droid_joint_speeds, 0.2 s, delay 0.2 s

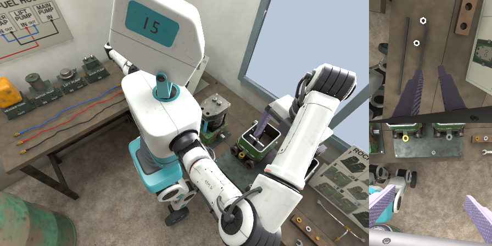R joints 18 129 24 103 -38 115 -152, 247 -365 536, 0 0 -100, 0 -100 0, 128. L joints 123 104 -121 132 -95 96 -32, 276 416 187, 0 0 -100, 88 48 0, 28. Torso joints 373. Base. Camera -118 -462 1036, 29 51 -81, 87 -49 1

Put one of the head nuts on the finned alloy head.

[0.01, -0.01, 0.00, 0.01, 0.00, 0.00, 0.00, 0.00, -0.12, 0.39, -0.19, -0.15, -0.37, -0.21, 0.23, 0.78, 0.002, 0.000, 0.000, 0.00]
